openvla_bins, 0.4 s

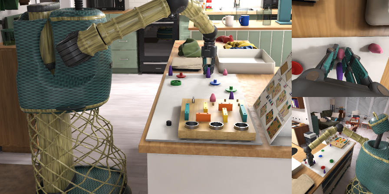R 367 -153 2235, 2 95 30, 90 11 -41, 22. Base. Camera 562, -2 -95 -30

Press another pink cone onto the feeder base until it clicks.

128 107 121 128 128 128 1 128 128 128
